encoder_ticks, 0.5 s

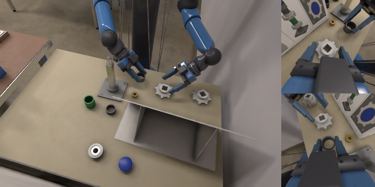R joints -17 -22 106 43 -53 -64, 358 -4 59, 35 68 -65, 89 -45 1, 44. L joints 16 -12 98 50 -86 -91, 399 130 61, 24 -73 -64, -95 -31 0, 77. Torso joints 743. Base. Camera 886 -16 689, -56 2 -83, -5 100 6
1855,1796,3250,2539,1445,1325,44,2231,1913,3163,2617,1071,1007,77,743,0,0,2048

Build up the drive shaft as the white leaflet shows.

1960,1777,3481,2523,1208,1386,34,2231,1913,3163,2617,1072,1007,77,743,0,0,2048
